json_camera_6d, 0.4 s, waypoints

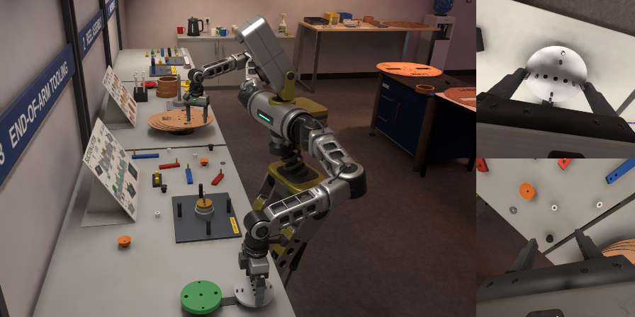R -194 -183 1964, -2 90 43, -97 -12 21, 70. L 45 359 1171, -3 90 44, 19 43 -88, 110. Base. Camera 877, 2 -90 -43
{"right": {"position": [-0.194, -0.183, 1.964], "rotation": [-0.242, 0.414, -0.877, -0.970, -0.124, 0.209], "gripper": 0.070}, "left": {"position": [0.045, 0.359, 1.171], "rotation": [0.981, -0.061, 0.182, 0.190, 0.433, -0.881], "gripper": 0.110}, "base": [0.000, 0.000, 0.000]}

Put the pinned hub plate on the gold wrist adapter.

{"right": {"position": [-0.194, -0.184, 1.964], "rotation": [-0.242, 0.414, -0.877, -0.970, -0.124, 0.209], "gripper": 0.070}, "left": {"position": [0.045, 0.357, 1.169], "rotation": [0.981, -0.060, 0.183, 0.190, 0.433, -0.881], "gripper": 0.093}, "base": [0.000, 0.000, 0.000]}
